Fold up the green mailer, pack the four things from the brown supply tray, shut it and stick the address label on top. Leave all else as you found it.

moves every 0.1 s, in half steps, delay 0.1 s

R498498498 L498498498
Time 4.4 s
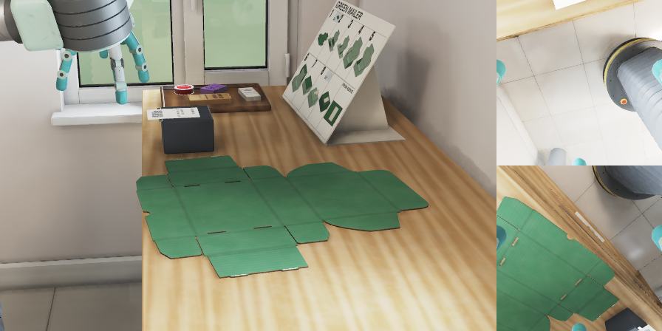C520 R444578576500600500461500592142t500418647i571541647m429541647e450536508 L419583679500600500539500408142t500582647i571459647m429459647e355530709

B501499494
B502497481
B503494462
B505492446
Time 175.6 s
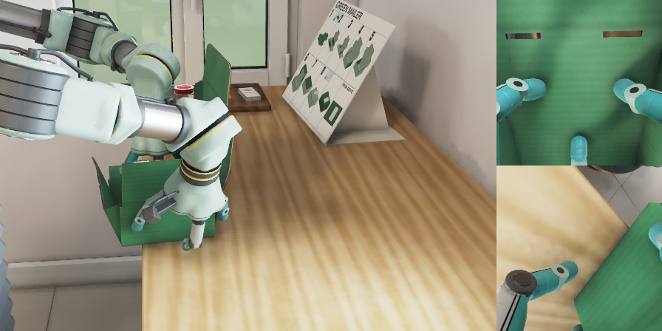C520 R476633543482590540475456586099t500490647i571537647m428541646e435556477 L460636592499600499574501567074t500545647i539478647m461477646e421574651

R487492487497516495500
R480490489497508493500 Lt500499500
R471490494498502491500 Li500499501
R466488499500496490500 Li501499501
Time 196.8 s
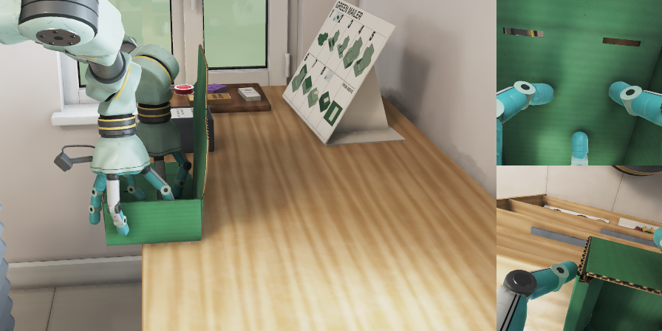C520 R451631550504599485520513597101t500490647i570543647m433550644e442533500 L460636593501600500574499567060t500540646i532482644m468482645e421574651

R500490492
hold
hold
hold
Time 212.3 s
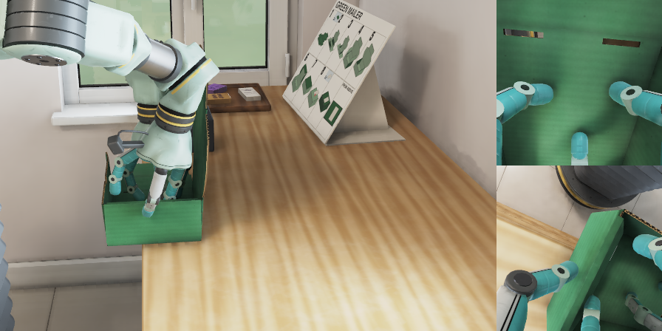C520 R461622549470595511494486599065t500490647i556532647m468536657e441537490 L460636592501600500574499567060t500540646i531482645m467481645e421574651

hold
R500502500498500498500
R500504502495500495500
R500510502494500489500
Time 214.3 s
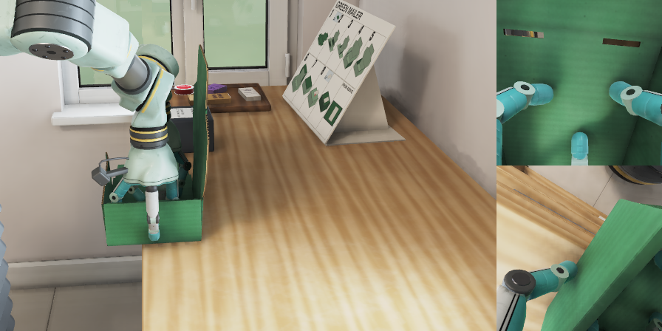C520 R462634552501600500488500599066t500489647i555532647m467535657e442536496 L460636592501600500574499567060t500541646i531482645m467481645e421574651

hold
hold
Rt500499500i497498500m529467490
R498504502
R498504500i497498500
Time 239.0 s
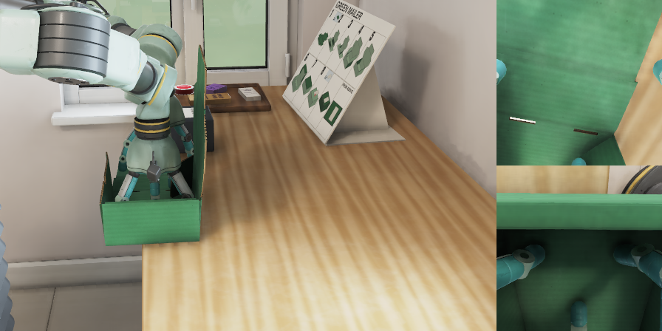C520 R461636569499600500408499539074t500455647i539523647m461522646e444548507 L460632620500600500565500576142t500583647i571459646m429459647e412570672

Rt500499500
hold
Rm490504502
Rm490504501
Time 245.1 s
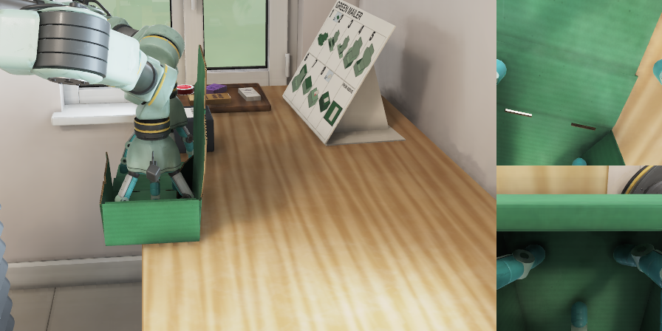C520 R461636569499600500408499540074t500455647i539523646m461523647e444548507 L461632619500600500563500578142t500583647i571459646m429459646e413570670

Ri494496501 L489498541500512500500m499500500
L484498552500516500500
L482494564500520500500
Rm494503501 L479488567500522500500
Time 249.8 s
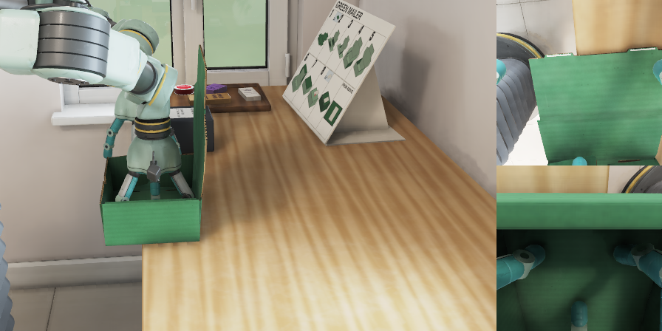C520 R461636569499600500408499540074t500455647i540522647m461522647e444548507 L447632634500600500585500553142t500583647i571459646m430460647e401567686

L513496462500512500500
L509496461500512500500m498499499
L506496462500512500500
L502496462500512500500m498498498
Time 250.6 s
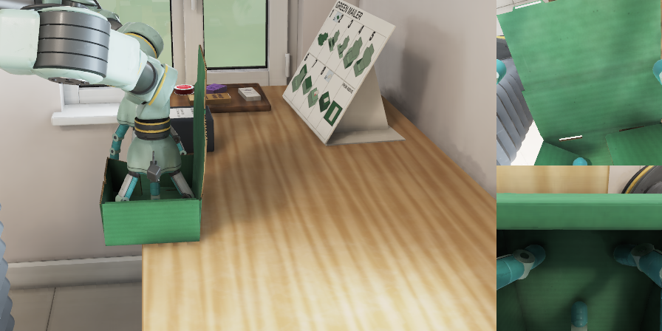C520 R461636569499600500408499540074t500455647i539523647m461523647e444548507 L450632622500600501591500540142t500583647i571459646m429460646e409567678

L493500476498508500500m498498499
hold
hold
Lm499498500
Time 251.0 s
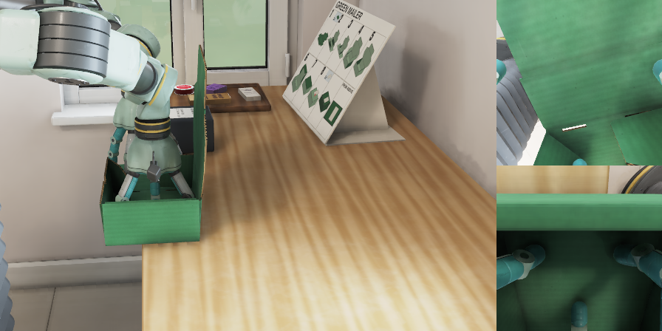C520 R461636569499600500408499540074t500455646i539523647m461523647e444548507 L449632618500600500594500535142t500583647i571459646m428459646e410567676

hold
Lm500498500
hold
Ri492496500 Lm501499500
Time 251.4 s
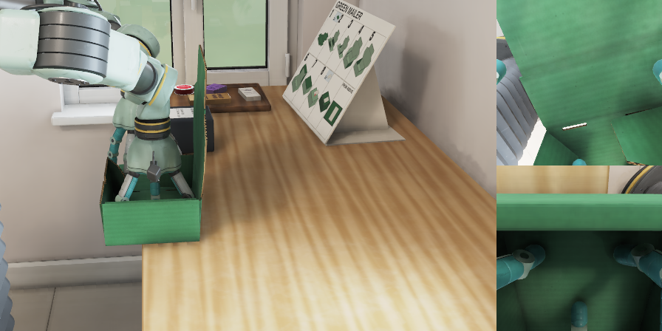C520 R461636569499600500408499540074t500455646i539523647m461523647e444548507 L449632618500600500594500535142t500583647i571459646m428458646e410567676

hold
Rt500499501 Lm501500500
hold
hold
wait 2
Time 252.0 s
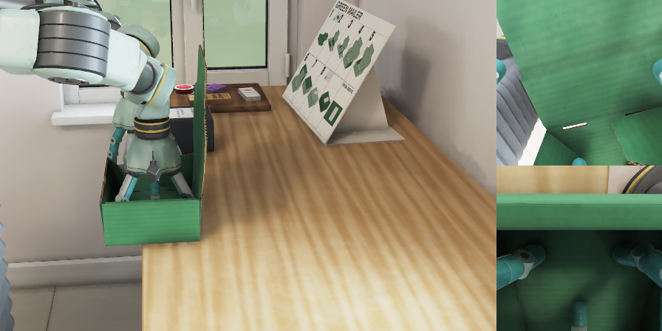C520 R461636569500600500408500540074t500455647i539523647m461523647e444548507 L449632618500600500594500535142t500583647i571459646m429459647e410567676

hold
hold
Rm495503501
hold
Rt500499500
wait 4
Rt500498500
hold
Ri491496500
Rt500499500 Lm501500500
hold
hold
hold
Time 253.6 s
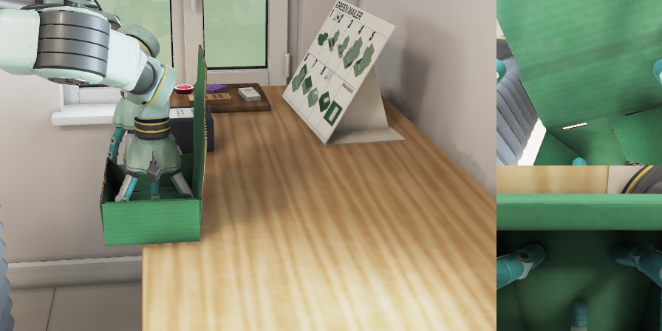C520 R461636569499600500408499540074t500455646i539522646m461522646e444548507 L449632618500600500594500535142t500583647i571459646m430459647e410567676

Lm499499499
Rm495504501
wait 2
Lm498499500
L500498498
hold
Lt500498500i498501500
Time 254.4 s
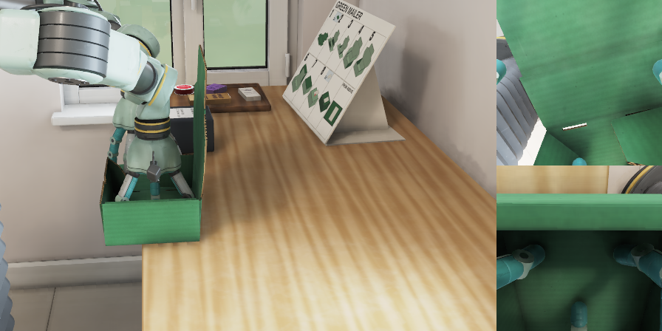C520 R461636569499600500408499540074t500455646i539522646m461522646e444548507 L449632618500600500594500535142t500583647i571459646m429459647e410567676

Li496502500
Rt500499501 Lt500480506i496502500
Lt500470507i495503500m502500499
Lt500470506i494503500
Lt500480502i493504500m501500499
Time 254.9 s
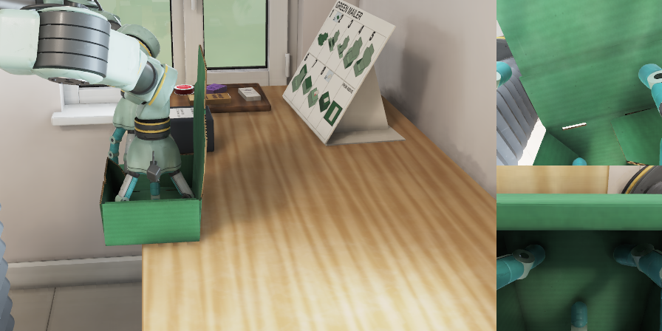C520 R461636569499600500408499540074t500455647i539523647m461523646e444548507 L449632617500600500594500535132t500565652i566462647m429460647e410567676

Lt500488499i493504500
Lt500492499i494504500
Lt500493498
Lt500492498
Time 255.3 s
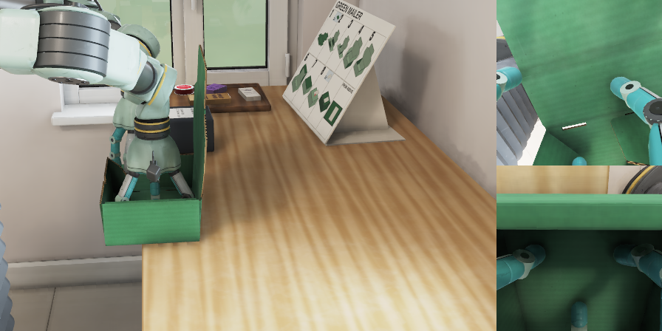C520 R461636569500600500408500540074t500455647i539523647m461523646e444548507 L449632617500600500594500535110t500542653i558467647m431460646e410567676

Lt500491497
Rm496504502 Lt500491496i499500500
Lt500492496
Rt500499500
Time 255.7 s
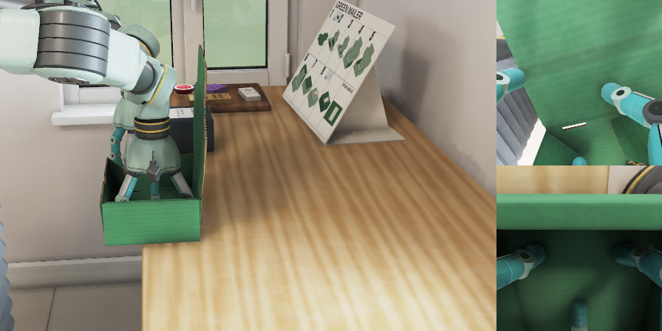C520 R461636569500600500408500540074t500455647i539523647m461523646e444548507 L449632617500600500594500535101t500532650i556468647m431460646e410567676

hold
L500500502t500499499
L500500508502498500500
Rt500498500i492496500m496503501 L500500518502496500500
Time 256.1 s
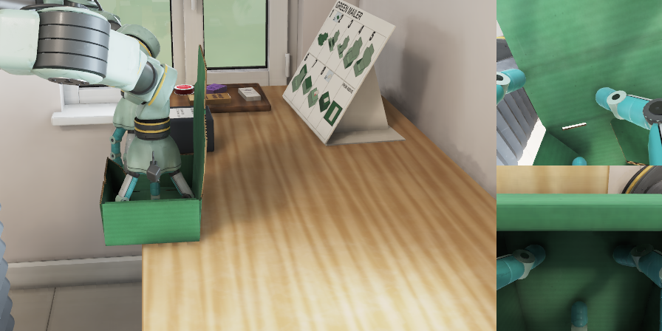C520 R461636569499600501408499540074t500455647i539523647m461523647e444548507 L449632618500600500594500535097t500527647i555468647m431460646e410567676

L501500533500490500500
L502498546500488500500
L503494552500484500500m501500499
L503488552500482500500
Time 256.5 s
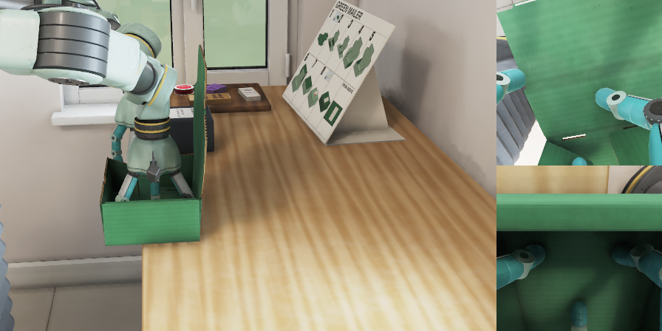C520 R461636569499600501408499540074t500455646i539522646m461522647e444548507 L449632623500600500592500540097t500526646i555468647m431460646e408567679

L497482553500478500500
L490478553500474500500
L476472552500470500500
Ri493497500 L466472550498468500500
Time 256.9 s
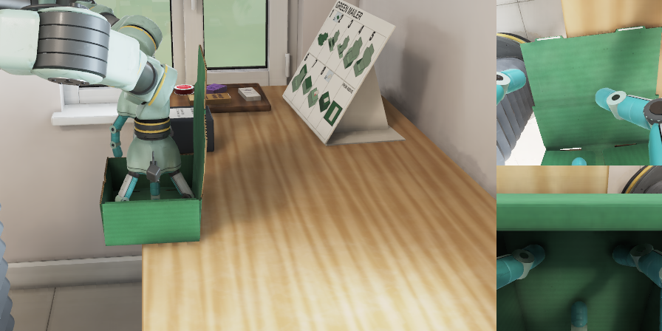C520 R461636569499600501408499540074t500455646i539522646m461522647e444548507 L448629632500600500586500552097t500526646i555468647m432460645e404566684

L455478537492470498500
L450490522484474499500
L445504506476478499500
L446514494470482497500
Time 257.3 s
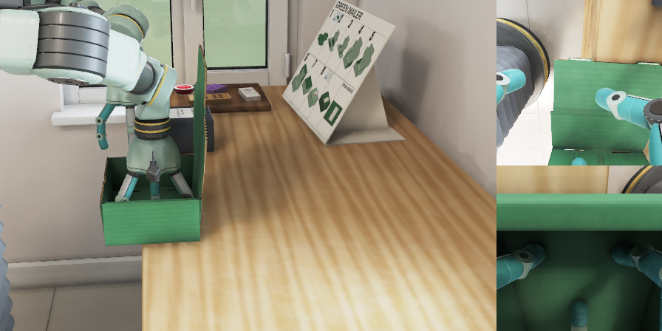C520 R461636569499600501408499540074t500455646i539522646m461522647e444548507 L441626638501600495576503565097t500526646i555468647m432460645e395565692

L443518488466484497500
Rt500499501 L444518486464486496500
Ri493498501 L442514485464486496500
L446516486466486497500
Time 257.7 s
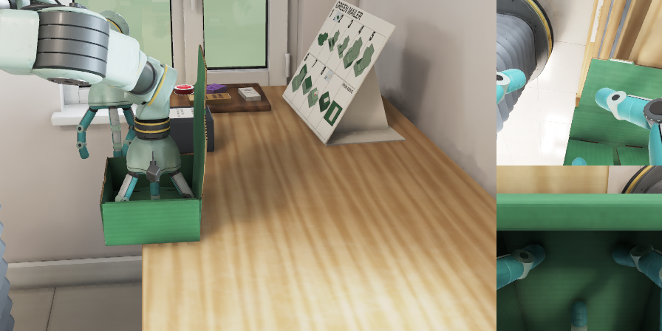C520 R461636569499600501408499540074t500455647i539522646m461523647e444548507 L432629636504597476569514570097t500526646i555468647m432460645e382571699

Rt500499500 L452520483466486495500
L461528481464486494500
L469534481464486494500
Ri494498500 L475538482464486494500
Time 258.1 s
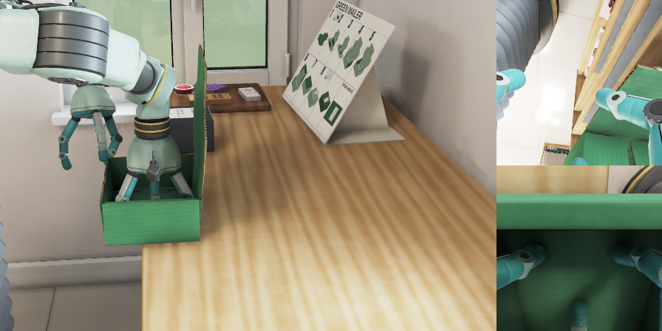C520 R461636569499600500408499540074t500455647i539522647m461523647e444548507 L424633632510590458564527572097t500526646i555468647m432460645e369575704

L477540483465486492500
L475540482465486492500
L475540484465486492500
L476540487465486492500
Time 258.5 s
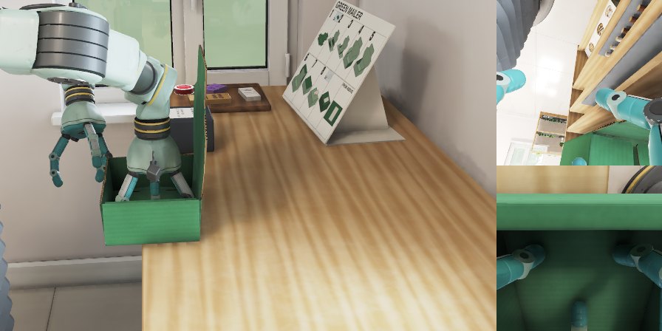C520 R461636569499600501408499540074t500455647i539522646m461523647e444548507 L420639629517579441560539570097t500526646i555468647m432460645e357579706

L478542487465486492500
L481542485467486493500
L485544484467486493500
L491544484465488492500
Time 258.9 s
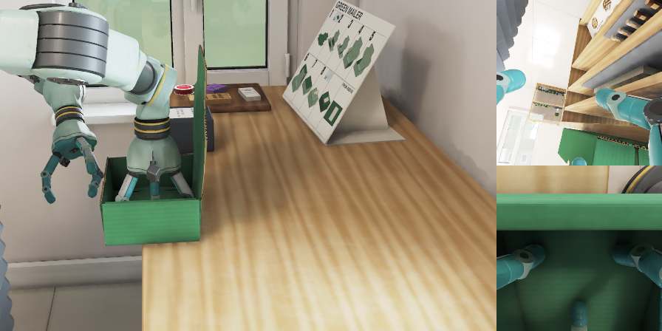C520 R461636569499600501408499540074t500455647i539522646m461523647e444548507 L417646626525565428557550566097t500526646i555468647m432460645e348583706

L498546483465490492500
L501546484465490492500
Ri494499501 L506546483465490492500
Rm495503501 L510544484465490490500
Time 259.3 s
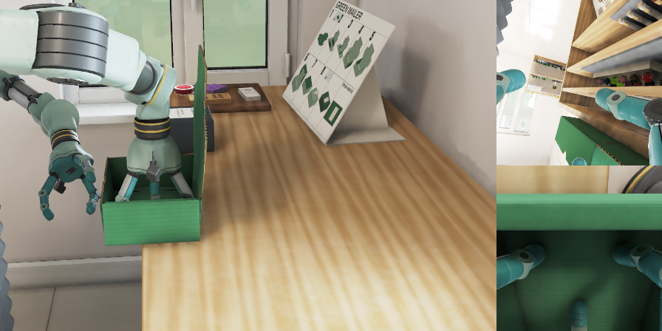C520 R461636569499600501408499540074t500455647i539522646m461523647e444548507 L417653624532548419555560558097t500526646i555468647m432460645e342593701

L518542483463492490500
Ri495499501 L526536483466492488500
L530528484472494490500
L527518488477496493500
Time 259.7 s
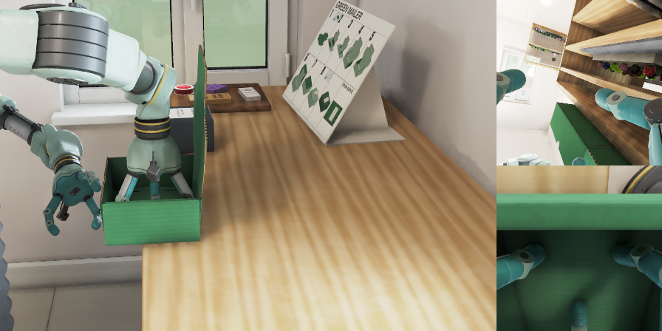C520 R461636569499600500408499540074t500455647i539522647m461523647e444548507 L420660621538529412556568547097t500526646i555468647m432460645e339606691

L518510492
hold
hold
hold
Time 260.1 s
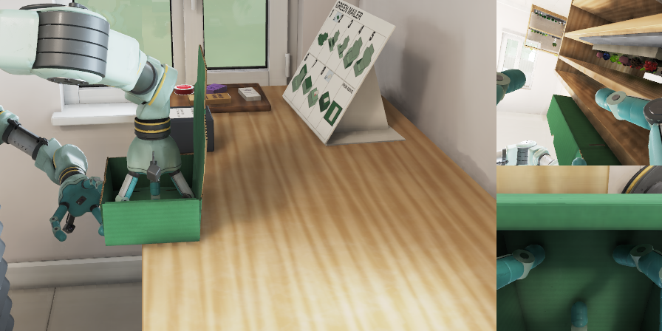C520 R461636569499600500408499540074t500455647i539522647m461523647e444548507 L423662620540521411557570542097t500526646i555468647m432460645e341613684

Lm509505501
Lm510506502
Lm510506501
Lm507504501
Ri496499501
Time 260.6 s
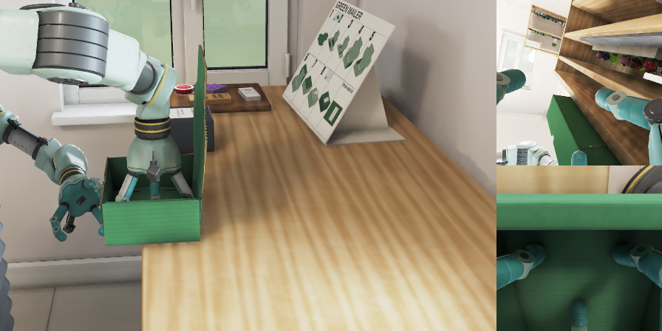C520 R461636569499600500408499540074t500455647i539522647m461523647e444548507 L423662620540521411557570542089t500526646i555468647m442466646e341613684

hold
Lm501501500
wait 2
L510498500
L520496502
L532496503
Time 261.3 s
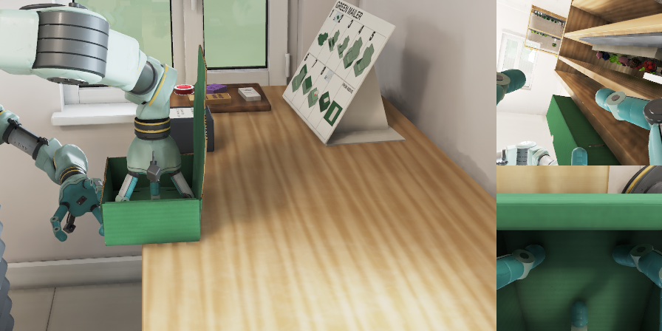C520 R461636569499600500408499540074t500455647i539522647m461523647e444548507 L424662620540521411557570542087t500527646i555468647m445468647e341613684

L538496502
Rt500499501 L541496501
L543494501
L534486505
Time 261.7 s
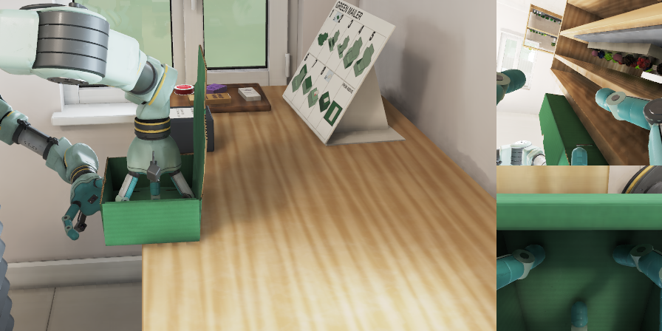C520 R461636569499600500408499540074t500455647i539522647m461523647e444548507 L430661620540521411557570542086t500527646i555468647m445468647e346613683

Ri497499501 L521478509
Rt500499500 L508470512503500503500
Rm495502501 L499466514507500506500
L495464515512500511500
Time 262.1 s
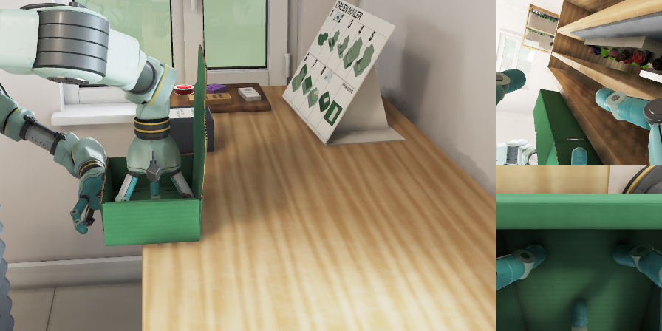C520 R461636569500600500408500540074t500455647i539523647m461523647e444548507 L433658622540522411557571543086t500527646i555468647m445468647e349612684

L492464517517500514500m500499499
L493464513519502516500
L495464511520502519500m497497498
Rt500499500 L494464509520502519500m494496498
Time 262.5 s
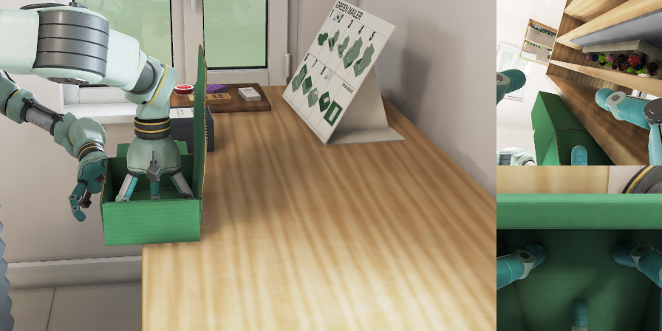C520 R461636569500600500408499540074t500455647i539522647m461523646e444548507 L432653625537533413551570549084t500527646i555468647m448470647e348605691

Rm495502501 L496462509520500519500m491494498
L497464505520500521500m490494499
Ri497500501 L499466504520500521500
L502468500522500521500m495497501
